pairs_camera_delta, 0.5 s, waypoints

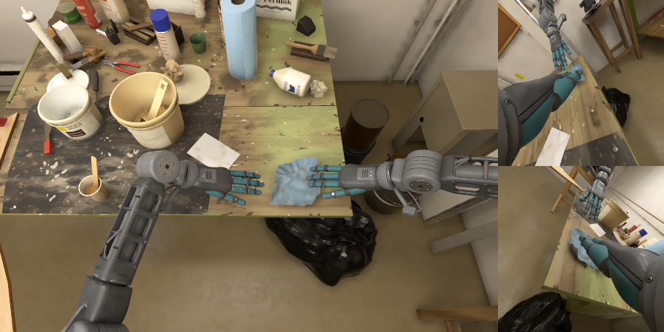R 259 70 810, -3 36 93, -97 -24 6, 25, tips 56 104 75, 27 141 99, 6 145 110, -18 145 97. L -69 76 803, 11 36 93, -99 10 8, 29, tips 56 -104 74, 27 -144 97, 4 -153 102, -18 -145 97. Base. Camera 1587, -4 -46 -89

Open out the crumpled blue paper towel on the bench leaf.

R: position x=+12 y=-48 z=+34 rotation rx=-0.4 ry=-2.7 rz=-5.4 grip=+5 thumb thumb_x=+0 thumb_y=+0 thumb_z=+0 index index_x=+0 index_y=+2 index_z=-2 middle middle_x=-1 middle_y=+7 middle_z=-8 ring ring_x=+0 ring_y=+0 ring_z=+0 | L: position x=+0 y=+0 z=+1 grip=-1 thumb thumb_x=+0 thumb_y=+0 thumb_z=+0 index index_x=+0 index_y=+0 index_z=+0 middle middle_x=+0 middle_y=+0 middle_z=+0 ring ring_x=+0 ring_y=+0 ring_z=+0 | base forward=+0 left=+0 turn_left=+0.0
